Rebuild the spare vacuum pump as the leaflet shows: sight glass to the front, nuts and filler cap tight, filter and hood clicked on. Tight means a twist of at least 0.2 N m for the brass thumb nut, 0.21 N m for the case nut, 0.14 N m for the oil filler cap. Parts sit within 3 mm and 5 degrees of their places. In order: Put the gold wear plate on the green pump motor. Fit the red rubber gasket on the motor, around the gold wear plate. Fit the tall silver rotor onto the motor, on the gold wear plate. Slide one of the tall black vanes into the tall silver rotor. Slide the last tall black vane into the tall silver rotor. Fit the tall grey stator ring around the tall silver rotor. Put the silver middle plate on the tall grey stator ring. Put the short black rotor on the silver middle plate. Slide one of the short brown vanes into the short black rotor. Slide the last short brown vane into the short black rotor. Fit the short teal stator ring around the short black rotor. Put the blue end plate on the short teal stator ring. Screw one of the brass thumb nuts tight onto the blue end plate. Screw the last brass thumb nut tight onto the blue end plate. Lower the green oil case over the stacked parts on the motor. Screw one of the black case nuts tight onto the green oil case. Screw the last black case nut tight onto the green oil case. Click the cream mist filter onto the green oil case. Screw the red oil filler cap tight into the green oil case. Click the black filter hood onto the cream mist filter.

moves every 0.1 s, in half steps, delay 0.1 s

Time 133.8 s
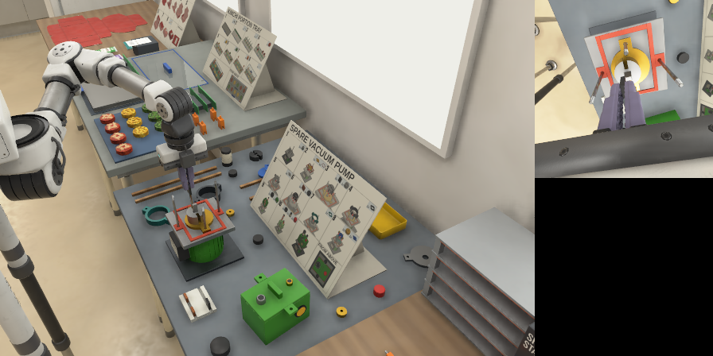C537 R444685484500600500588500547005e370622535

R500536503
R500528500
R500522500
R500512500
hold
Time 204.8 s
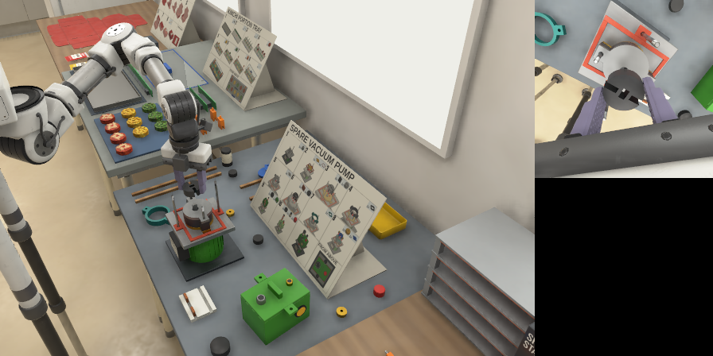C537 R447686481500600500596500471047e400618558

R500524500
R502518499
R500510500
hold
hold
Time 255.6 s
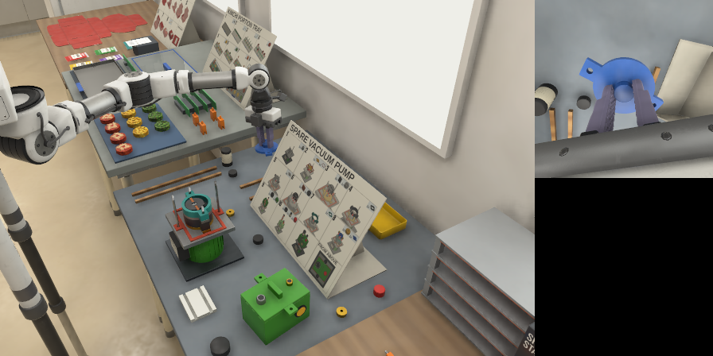C537 R493709569507599489581488442023e399652563

R453442440501492502500
R447454432502490503500
R445460429502490503500
R445460426502490503500
R446460428502490503500
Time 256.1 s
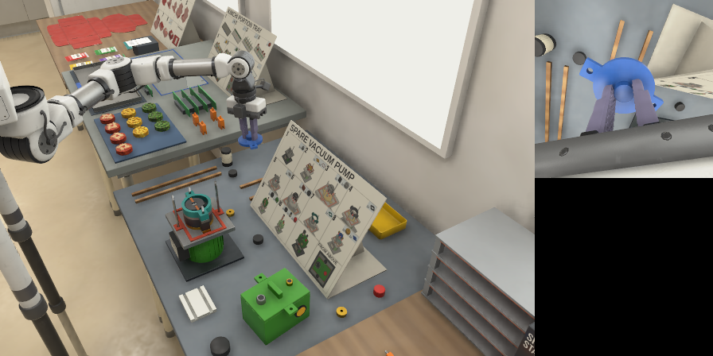C537 R480693554506600493586491449023e387644569

R445460429501490504500
R445462426501490504500
R450464423502490503500e490484503
R454470418502490503500
R459476414501490502500
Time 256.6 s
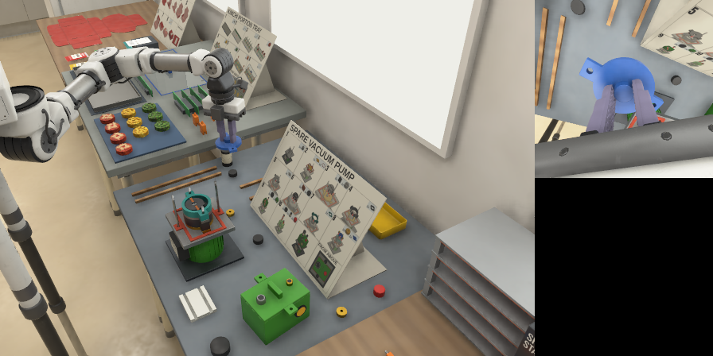C537 R465683534504600496590495457023e381638570

R465484412501490502500
R470488409501492504500
R473494406501492504500
R474498405501492502500
R474500405501492502500
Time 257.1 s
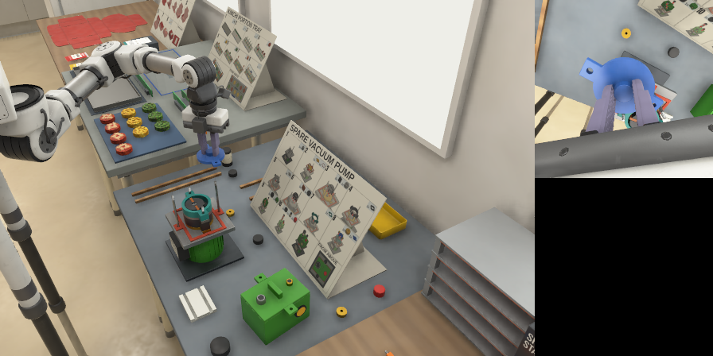C537 R456679510501600499594498465023e386633568

R478500410501494502500
R481502418501496502500
R483506431
R486512446498498501500
R491520467
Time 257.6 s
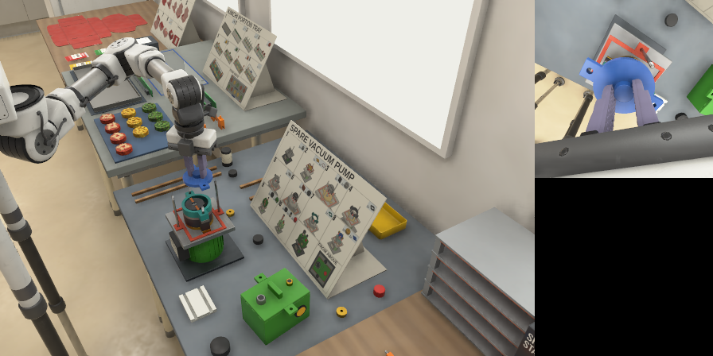C537 R450679487500600501595500470023e399628561

R496528483
R498528494500500500500
R500522497
R500512500
hold
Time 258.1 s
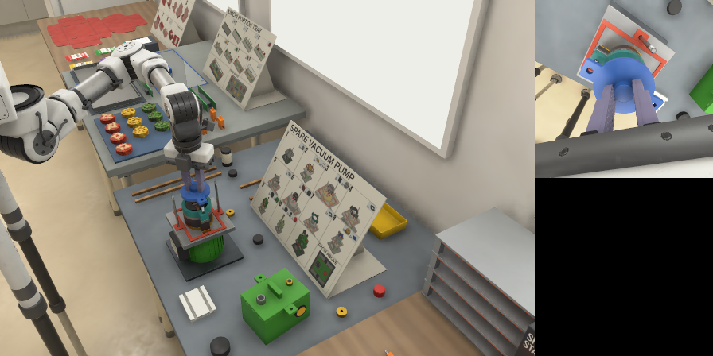C537 R449686482500600500596500471023e402631560

hold
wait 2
R499502498
R499504498
R499506498
R499506498
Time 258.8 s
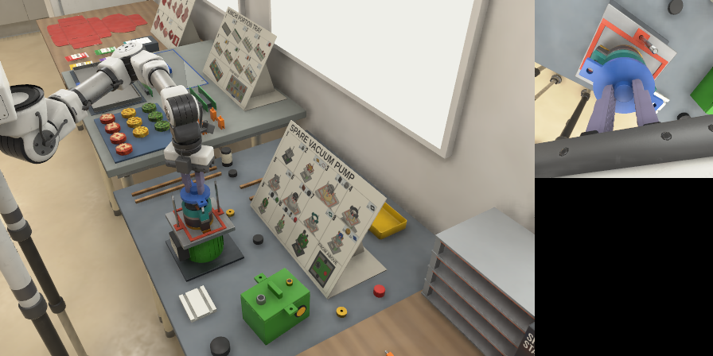C537 R448687482500600500596500471023e403631560

R500504500
R500504500
hold
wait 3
R500500500
R500502500
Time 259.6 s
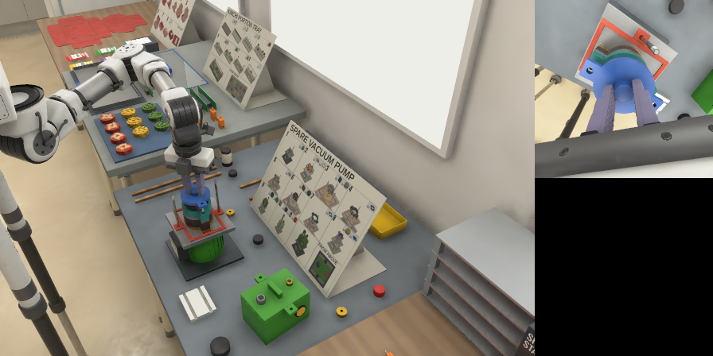C537 R448688482500600500596500471023e403632560

R500504500
R499504498
R498504501
R498504501
R500506500
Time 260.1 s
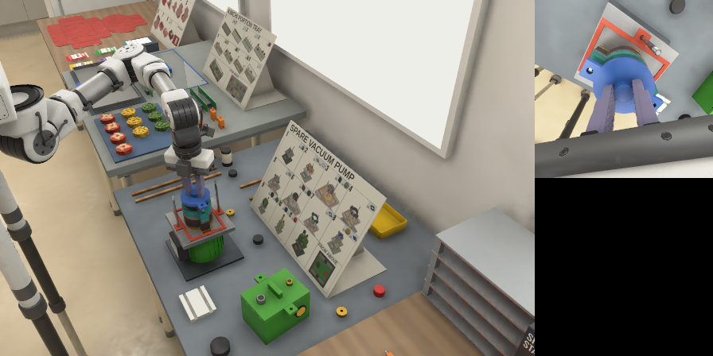C537 R448690482500600500596500471023e403632560

R500506500
R500508500
R500508500
R500508500
R500508500
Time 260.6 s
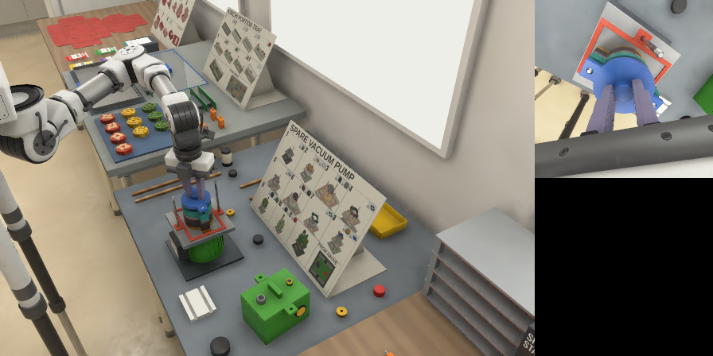C537 R448692482500600500596500471023e403633560

R500508500
R502508499
R502506499
R500504500
R500502500
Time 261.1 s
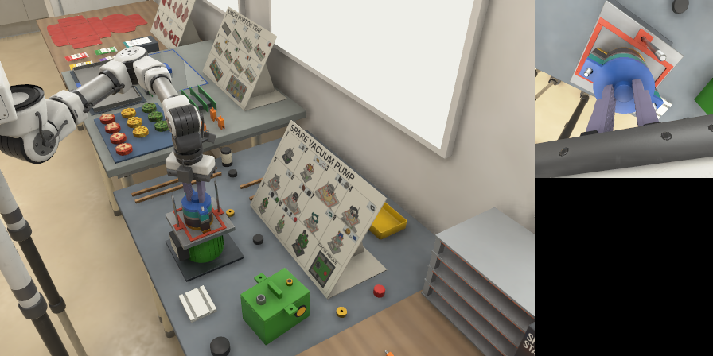C537 R448694482500600500596500471023e403634560

hold
hold
R500502500500500500515
hold
hold
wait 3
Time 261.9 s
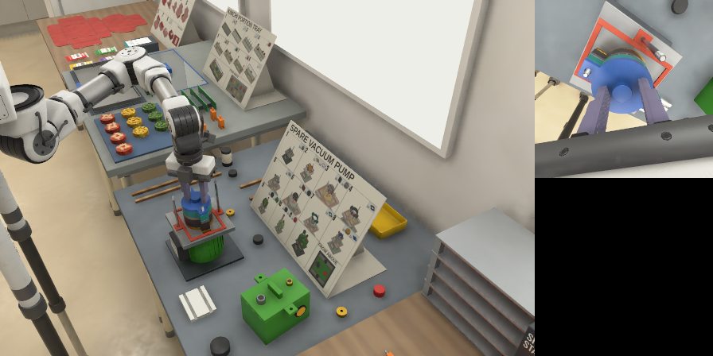C537 R448694482500600500596500471038e403634560

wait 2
R500484500
R500464500
R502442506500498500500
R506434513500494500500
R509454520500480500500
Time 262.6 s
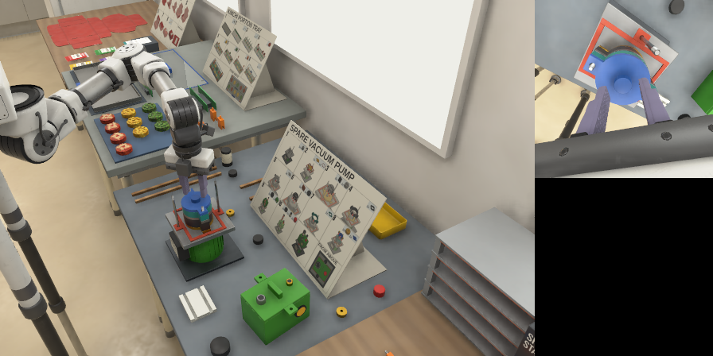C537 R449687482500600500596500471038e402631560

R512480528500468500500
R511496529500462500500
R511502526500462500500
R509504523500462500500
R508504521500462500500
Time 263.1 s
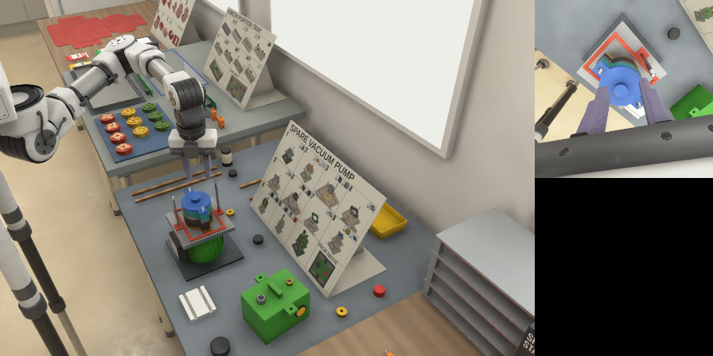C537 R451681489500600500600500499038e398627562

R508502521500460500500
R509502520500460500500
R508502519500462500500
R508500519500462500500
R506500518500462500500
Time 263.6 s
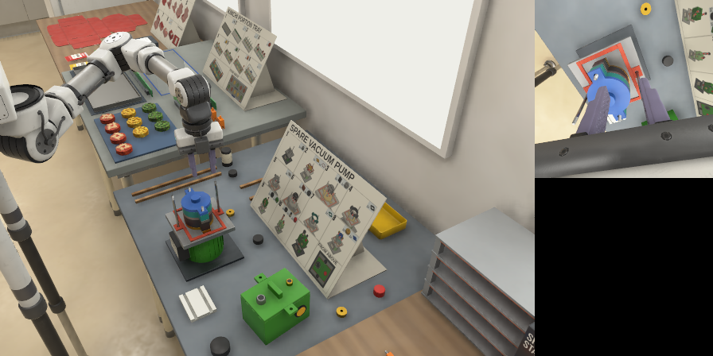C537 R454681494500600500594500535038e395625563

R506502518500462500500
R507502517500462500500
R508500519500462500500
R508500519500462500500
R507502517500462500500
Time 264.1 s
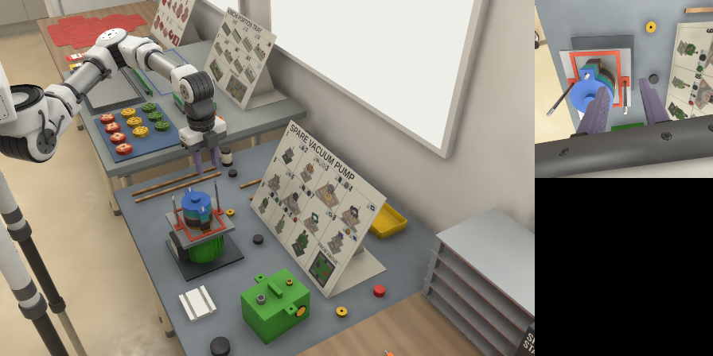C537 R456682499500600500575500566038e392623564

R507502517500462500500
R508500519502462499500
R508500519502462499500
R507502517500462500500
R507502517500462500500
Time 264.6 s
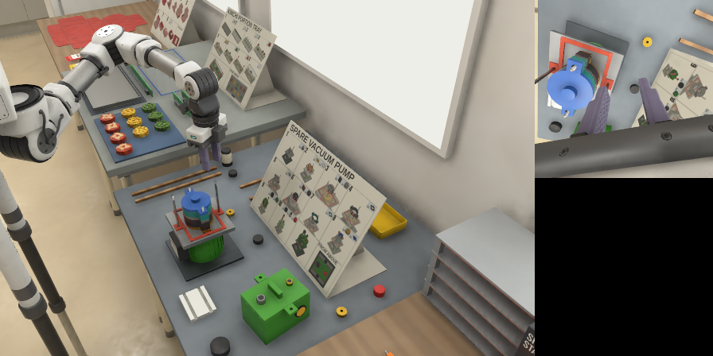C537 R458682504500600501547499588038e390620564

R508500519500462500500e494500502
R508500519500462500500
R506502518500462500500
R507502520500462500500
R509502520500462500500
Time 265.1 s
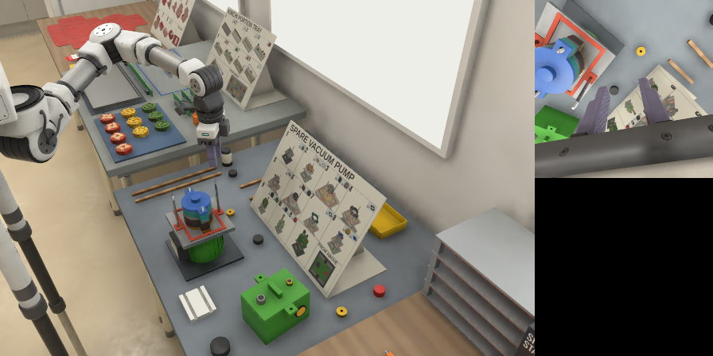C537 R460682509500600500512500599038e388619564

R511502522500462500500
R509502523500462500500
R509504526500462500500
R509510526500462500500
R512528528502464499500
